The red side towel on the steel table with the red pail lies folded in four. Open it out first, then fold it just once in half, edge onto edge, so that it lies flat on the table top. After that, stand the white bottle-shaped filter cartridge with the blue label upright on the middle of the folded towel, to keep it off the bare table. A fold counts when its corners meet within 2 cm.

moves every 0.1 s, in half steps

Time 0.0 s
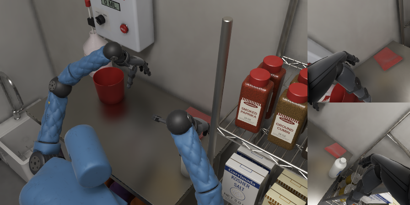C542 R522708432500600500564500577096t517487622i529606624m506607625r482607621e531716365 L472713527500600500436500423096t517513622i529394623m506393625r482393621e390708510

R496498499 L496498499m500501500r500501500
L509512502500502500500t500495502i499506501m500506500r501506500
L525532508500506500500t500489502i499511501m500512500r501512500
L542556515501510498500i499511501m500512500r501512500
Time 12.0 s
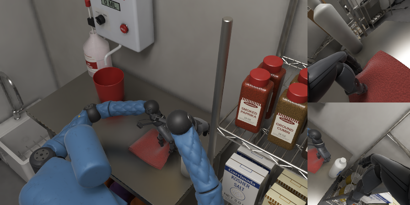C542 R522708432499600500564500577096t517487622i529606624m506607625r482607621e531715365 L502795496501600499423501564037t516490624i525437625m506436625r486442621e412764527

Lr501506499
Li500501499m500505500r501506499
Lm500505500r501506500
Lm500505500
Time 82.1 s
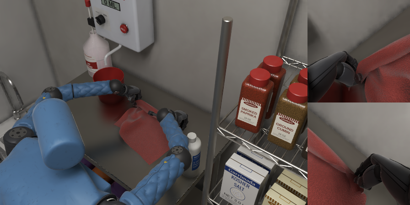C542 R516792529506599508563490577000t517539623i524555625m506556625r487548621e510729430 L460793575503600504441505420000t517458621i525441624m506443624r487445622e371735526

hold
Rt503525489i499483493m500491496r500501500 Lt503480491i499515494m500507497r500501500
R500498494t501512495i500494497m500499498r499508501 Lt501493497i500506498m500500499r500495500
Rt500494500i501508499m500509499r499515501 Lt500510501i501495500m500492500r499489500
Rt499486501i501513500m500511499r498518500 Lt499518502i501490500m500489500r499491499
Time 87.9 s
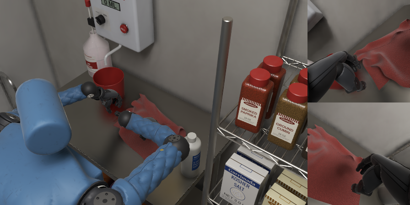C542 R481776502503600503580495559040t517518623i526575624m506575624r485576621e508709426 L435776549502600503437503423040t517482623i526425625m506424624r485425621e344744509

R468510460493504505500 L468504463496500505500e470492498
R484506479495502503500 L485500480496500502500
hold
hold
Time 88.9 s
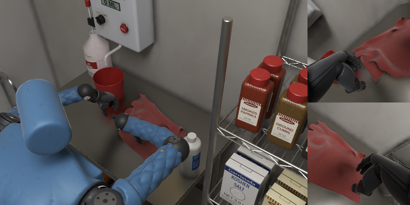C542 R477778497500600500581500558040t517518623i526575624m506575624r485576621e508711426 L431777544500600500437500423040t517482623i526425625m506424624r485425621e340742509

hold
R506514487 L512514495500498500500t500499500i500501500r500502500
R511532478 L526530493500494500500t500495500i500505500m500504500r501506500
R513540475 L533538491500490500500
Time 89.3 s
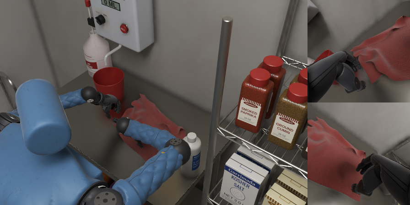C542 R478783494501600500581500558040t517518623i526575624m506575624r485576621e509712424 L435782544500600500439499421036t517479624i526427625m506426624r485428621e343745508

R512540476 L534538494502490501500i500505500
R510540479 L526544493502492501500t500501500i500499500
R509540484 L521544494t501495499i500503499m500501500
R505538491 L512540495501498498500t500499500i500501500
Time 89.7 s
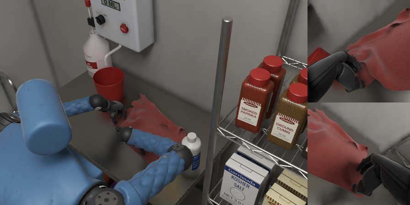C542 R480792491500600500581500558040t517518623i526575624m506575624r485576621e510717422 L440792543499600500443499418030t517476623i526430624m506429624r485431621e350750505

R502532494 L507530498t500497499i500502500
R498518496 L503514497t501491498i500505499m500502499
L500502497t500501500i500499500m500499500
Lt500497500i500501500m500501500r500504500
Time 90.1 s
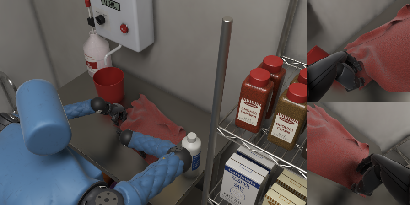C542 R480795490500600500581500558040t516518623i526575624m506575624r485576621e510720422 L441795543500600500444500417024t517472622i525433624m506429624r485431621e351752504

Rm500500501 Lt500494499i500503500m500502500
hold
Rt501500501i500501501 Li500504500r500502500
Lt499508502i500495501m500500501r500496500
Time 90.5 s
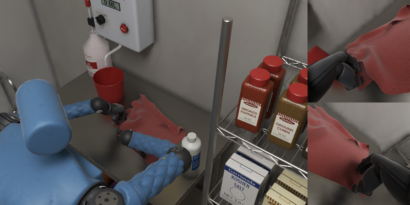C542 R481795491500600500581500558040t516518624i526575625m506575625r485576621e510720422 L441795543500600500444500417015t518465621i525436624m506432624r486435621e351752504

Li501493501
Li501492501
R500504497
Ri500500499 Lt500503500i500495501
Lt500504500
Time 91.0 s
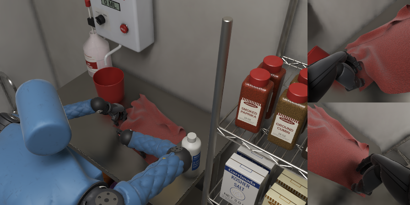C542 R481795491500600500581500558040t517519624i526575625m506575625r485576621e510719422 L441795543500600501444500417026t517473623i526431624m506431624r485430621e351752504

R495504493t501500500 L493500496
R487504484 L476502491500504500500
R486504483 L475502489
L485502493499502502500t500500501
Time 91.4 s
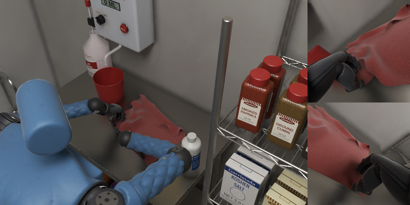C542 R479795489500600500581500558039t517520624i526575624m506575625r485576621e510720421 L438795542500600501442501419031t517477623i526427625m506431625r485430621e347752504

Rt500498500m500499500 Lt500499500i500502500
Li500503500
R500498497500500500500t500497500 L500498497500500500500
Li500503500
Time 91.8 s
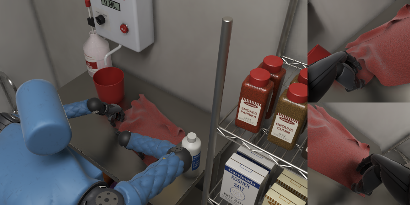C542 R479795489500600500581500558040t517519624i526575624m506575625r485576621e510720421 L438795542501600501442501419029t517476623i526429625m506431625r485430621e346751504

R500498497 L500498497i500503500
Rm500500499
Li500502499
Li500502499
R500502497t499499500m500501500 L500502497
R498506496 L497506497
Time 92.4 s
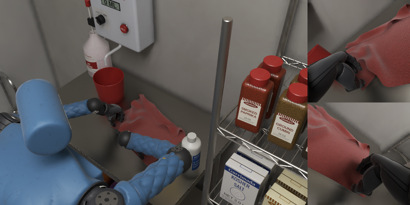C542 R479795489500600500581500558040t517518623i526575624m506575624r485576621e510720421 L438795542501600501442501419027t517476623i525432624m506431624r485430621e346752504

R492506488 L484506491500502500500
R484506479t500499500 L465506486499506502500
R476506472500500500500 L453506481499508502500i500499500m500499500
R470506467m500500501 L444506479499510502500t500501501
